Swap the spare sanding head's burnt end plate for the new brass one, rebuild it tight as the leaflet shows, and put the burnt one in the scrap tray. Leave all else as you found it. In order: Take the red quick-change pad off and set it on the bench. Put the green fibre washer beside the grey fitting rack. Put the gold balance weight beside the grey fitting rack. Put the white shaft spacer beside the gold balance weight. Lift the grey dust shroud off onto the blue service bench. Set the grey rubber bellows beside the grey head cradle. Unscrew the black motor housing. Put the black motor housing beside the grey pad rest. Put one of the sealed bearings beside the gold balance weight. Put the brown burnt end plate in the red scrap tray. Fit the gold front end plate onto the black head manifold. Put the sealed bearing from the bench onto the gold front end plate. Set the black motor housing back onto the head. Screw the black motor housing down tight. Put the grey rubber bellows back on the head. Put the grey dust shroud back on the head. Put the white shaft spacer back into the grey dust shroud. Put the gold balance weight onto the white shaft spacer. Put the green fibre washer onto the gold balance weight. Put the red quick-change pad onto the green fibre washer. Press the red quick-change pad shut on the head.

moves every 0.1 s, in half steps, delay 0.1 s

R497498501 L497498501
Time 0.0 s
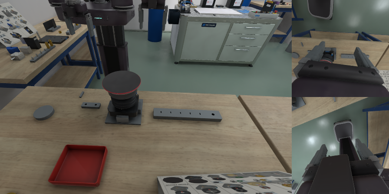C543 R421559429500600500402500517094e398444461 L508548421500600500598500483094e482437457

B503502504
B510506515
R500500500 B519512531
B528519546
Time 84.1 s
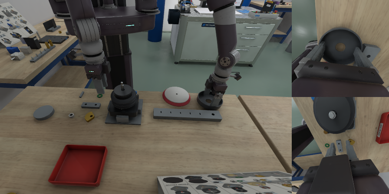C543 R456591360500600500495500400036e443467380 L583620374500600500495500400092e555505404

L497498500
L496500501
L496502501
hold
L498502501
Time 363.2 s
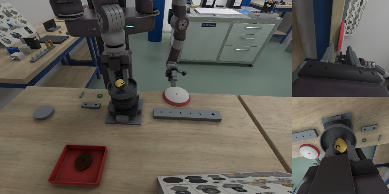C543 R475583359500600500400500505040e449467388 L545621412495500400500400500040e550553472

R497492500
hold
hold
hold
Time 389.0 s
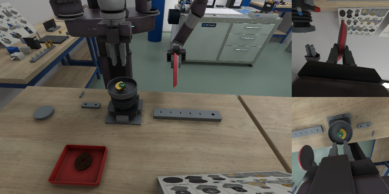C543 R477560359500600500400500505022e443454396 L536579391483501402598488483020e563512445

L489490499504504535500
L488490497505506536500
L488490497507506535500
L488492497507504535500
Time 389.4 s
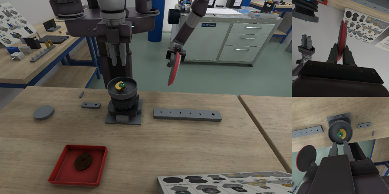C543 R477560359500600500400500505022e443454396 L534577390479501402597515479020e564511443

L489494499507504535500
L488494497507506535500
L488494497507506535500
L488494497507506535500
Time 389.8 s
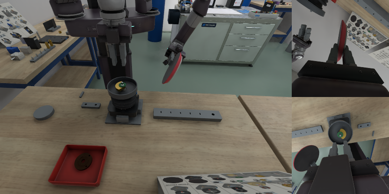C543 R477560359500600500400500505022e443454396 L532576389475501403588541477020e565510441

L488492497509506534500
L488492497509506534500
L486494495509504534500
L485494494509506534500
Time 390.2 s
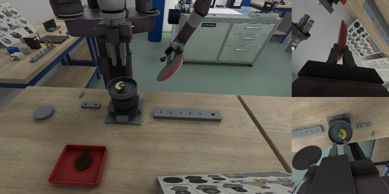C543 R477560359500600500400500505022e443454396 L530575388471500404576561478020e565510439

L485494494510506535500
L486494495511506534500
L488494497510506533500
L485494497511508534500
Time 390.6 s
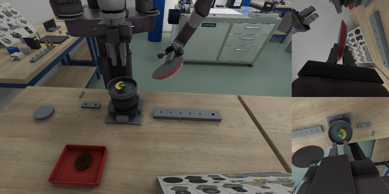C543 R477560359500600500400500505022e443454396 L528575386467501406554582482020e565509435

L484494495511508534500
L484494495511506534500
L481496495512508531500
L479496493512508531500
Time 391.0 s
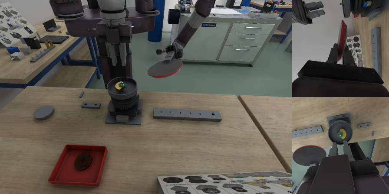C543 R477560359500600500400500505022e443454396 L525574385462500408530594488020e565509432

L475496491513510533500
L471498489515512532500
L459496486512514526500
L448494482509514518500
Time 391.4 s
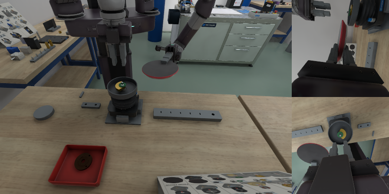C543 R477560359500600500400500505022e443454396 L519574383454500411507600497020e564509427

L441496480504514512500
L438496480501514504500
L440498478500512500500
L441498480499510498500
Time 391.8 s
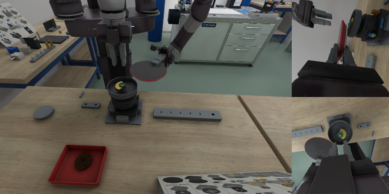C543 R477560359500600500400500505022e443454396 L507574378445500416500600500020e557509415

L441498480497510500500
L441494480497510500500
L440494478499508498500
L442498477499506498500
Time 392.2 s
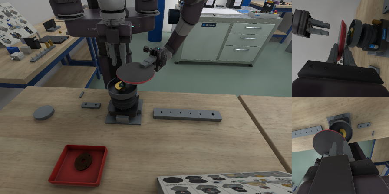C543 R477560359500600500400500505022e443454396 L495573373440500420500600500020e545509404

L449502477
L458504479
L469502483
L479502489
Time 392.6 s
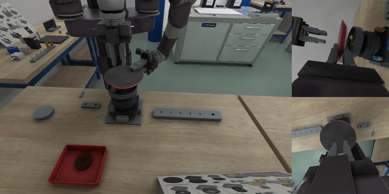C543 R477560358500600500400500505022e443454396 L485574368438500422500600500020e531509395

L489500496
hold
hold
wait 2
L498500501
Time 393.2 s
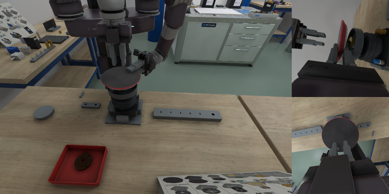C543 R477560359500600500400500505022e443454396 L483575366438500422500600500020e527510393

L500502500500500503500
L500502500
L500504500
L498504501
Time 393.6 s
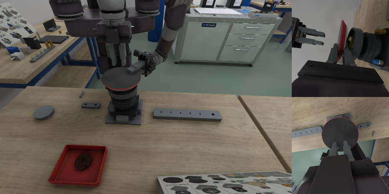C543 R477560359500600500400500505022e443454396 L483576366438499422499600500020e527511393

L498504501
L500502503
hold
hold
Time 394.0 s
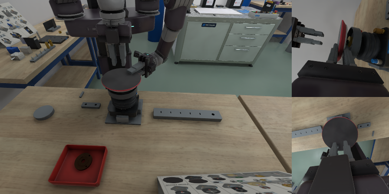C543 R477560359500600500400500505022e443454396 L484577366438499422499600500020e527512393

L497498502
hold
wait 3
L498500501
hold
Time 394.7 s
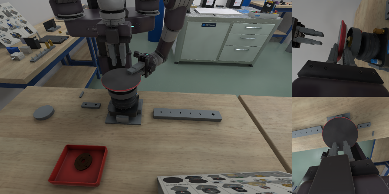C543 R477560359500600500400500505022e443454396 L483577366438500422499600500020e527512393

L497500502
hold
L498500501
hold
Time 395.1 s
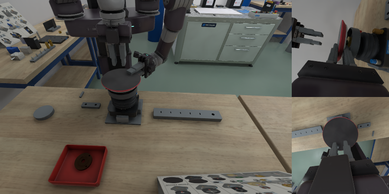C543 R477560359500600500400500505022e443454396 L483577366438500422499600500020e527513393

L498500501
L498500501
L498502501
L498502501
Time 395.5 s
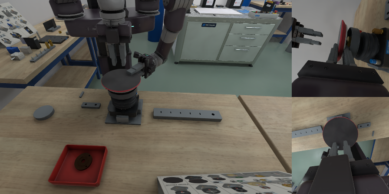C543 R477560359500600500400500505022e443454396 L483578366438499422499600500020e527513393

L498498501
hold
hold
hold
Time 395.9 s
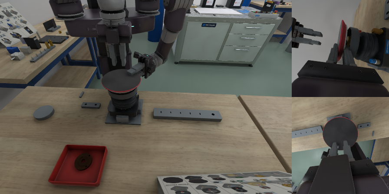C543 R477560358500600500400500505022e443454396 L483578366438500422499600500020e527513393

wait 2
L498498501
hold
L498500501
hold
L498500501
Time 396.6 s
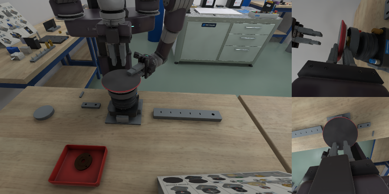C543 R477560359500600500400500505022e443454396 L483578366438499422499600500020e527513393

hold
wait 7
R500510503500500500504
R500522503
R498528501
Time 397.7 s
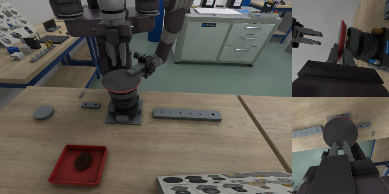C543 R477560359500600500400500505022e444454396 L483578366438499422499600500020e527514393

R497528502
R497528502
R497526502
R498526501 L498498501
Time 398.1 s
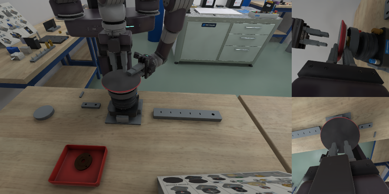C543 R477567359500600500400500505026e446458393 L483578366438499422499600500020e527514393

R498526501 L498496501
R498526501
R498524504 L498494501
R498516504
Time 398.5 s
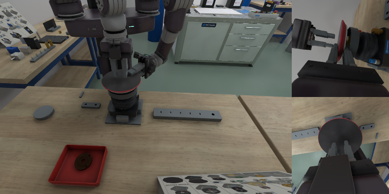C543 R477573359500600500400500505026e447461391 L483578366438500422499600500020e527513393

R498504501500500500500
hold
hold
hold
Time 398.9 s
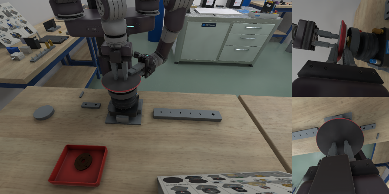C543 R477575359500600500400500505026e448462390 L483578366438499422499600500020e527513393

hold
hold
R498496504
hold
R500498503
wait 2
L498498501500500500514
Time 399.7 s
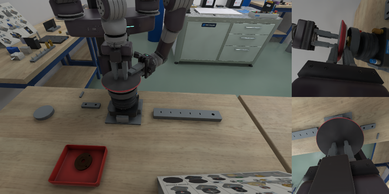C543 R477575359500600500400500505026e448462391 L483578366438499422499600500020e527513393

L498498501499500498504
L498502501
hold
hold
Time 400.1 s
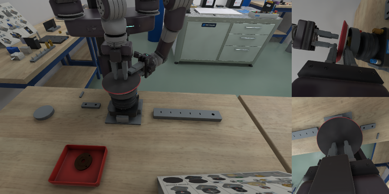C543 R477575359500600500400500505026e448462391 L483578366438499422500600499025e527513393

hold
hold
hold
hold
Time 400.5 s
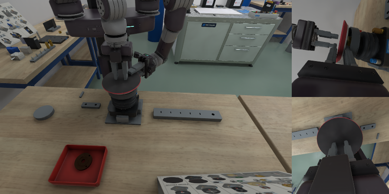C543 R477575359500600500400500505026e448462391 L483578366438500422500600499025e527513393

hold
L501498504
L502500509
L504500512
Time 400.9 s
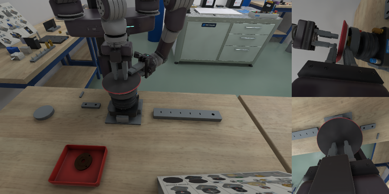C543 R477575359500600500400500505026e448462391 L484578366438500421500600499025e527513393

L505502514
L507502515
L498498501
L497500500
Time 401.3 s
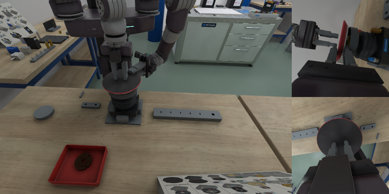C543 R477575359500600500400500505026e448462391 L485578368438499421500600499024e529514394

L497500500
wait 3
L498500501
L500500503
L501498504
L501498507
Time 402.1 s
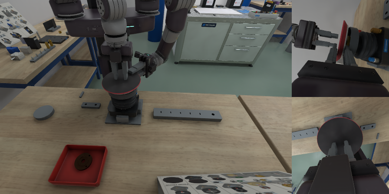C543 R477575359500600500400500505026e448462391 L484578368438499422500600499024e529513394

L503498510
L505498513
L508498514
L507498512
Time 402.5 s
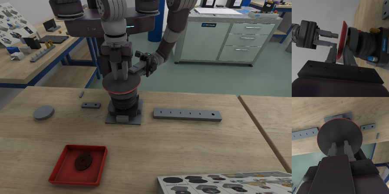C543 R477575359500600500400500505026e448462391 L485578369438500422500600499024e530513395

L507496512
L506496511
L507498509
L506498511
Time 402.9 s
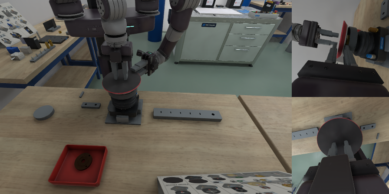C543 R477575359500600500400500505026e448462391 L487578371438500422500600499025e534514397

L506498511
L506498511
L506500511
L505500509
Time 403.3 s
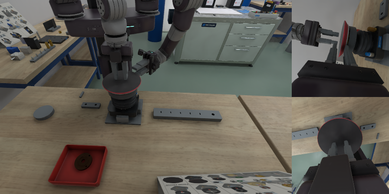C543 R477575359500600500400500505026e448462391 L489577373438500421500600499024e537514399

L505498509
L505498509
L506498511
L506500511
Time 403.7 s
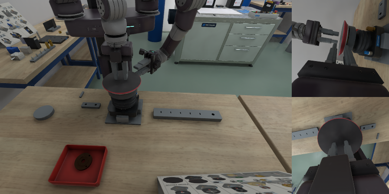C543 R477575359500600500400500505026e448462391 L490578375438499422500600499024e539514401

L506500511
L506498511
L507498512
L506498511
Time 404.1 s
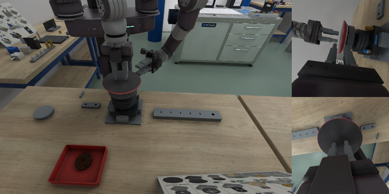C543 R477575359500600500400500505026e448462391 L492578377438499421500600499024e543514403

L506500511
L505498509
L505498509
L502498506
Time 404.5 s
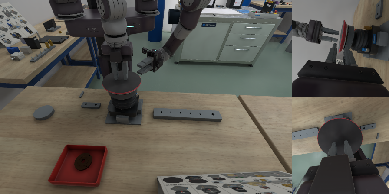C543 R477575359500600500400500505026e448462391 L494578379438499421500600499024e546515405

hold
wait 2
R498502501
R497506500
R497508500
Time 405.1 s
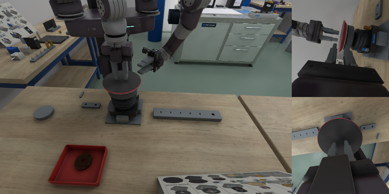C543 R477575359500600500400500505026e448462391 L494578380438499422500600499024e547515406

R496510498
R497508500
hold
R498500501
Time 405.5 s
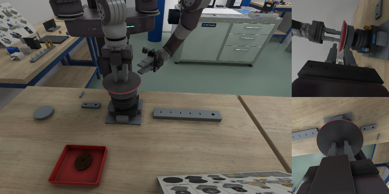C543 R477577358500600500400500505026e449464389 L494578380438499422500600499024e547515406

R498502501
R497504502
hold
R497504502
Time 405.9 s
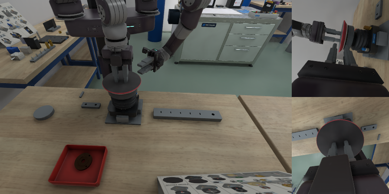C543 R477578358500600500400500505026e449464389 L494578380438499422500600499024e547515406

hold
R497506502
R497506502
hold
R497508502 L498498501
hold
R498498501
hold
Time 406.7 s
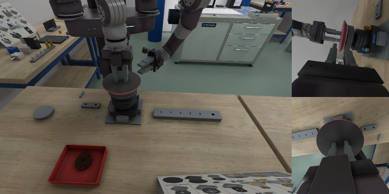C543 R477578358500600500400500505026e449465389 L494578380438499422500600499024e547515406

hold
hold
hold
hold
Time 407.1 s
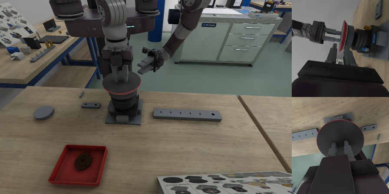C543 R477578358500600500400500505026e449464389 L494578380438499422500600499024e547515406

L497500500
R497496502 L495502496
R497494502 L491502495
R497492502 L489502493
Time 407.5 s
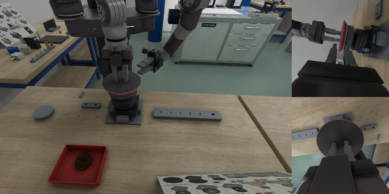C543 R477578359500600500400500505026e449464389 L493578379438499422500600499024e546515406

R498490501 L489502493
R500492500 L491502495
R500494500 L491500495
R498492501 L491500492
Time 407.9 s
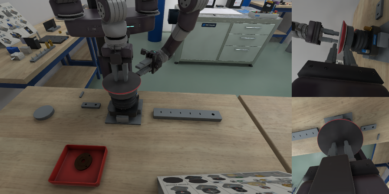C543 R477576358500600500400500505026e449463390 L492579377438499422500600499024e543515403

R498490501 L491500492
R497490502 L491500495
R497492502 L491498495
L491498495
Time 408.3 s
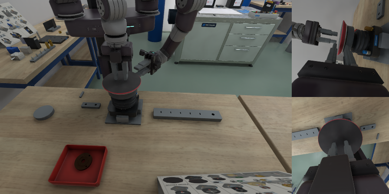C543 R477575359500600500400500505026e448462390 L490579375438499422500600499024e540516401

L491500492
L489500493
L491498495
L491498495
